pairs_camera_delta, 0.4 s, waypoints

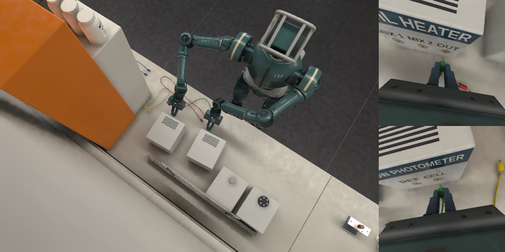R -105 -83 1763, -24 72 65, -87 -45 18, 12. L 131 14 1723, -23 72 65, -88 -45 18, 13. Base. Camera 1711, -5 -29 -96

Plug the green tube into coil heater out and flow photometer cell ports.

R: position x=+0 y=+2 z=+1 grip=-12 | L: position x=-1 y=+2 z=+1 rotation rx=+0.0 ry=-0.1 rz=+0.0 grip=-13 | base forward=+0 left=+0 turn_left=+0.0
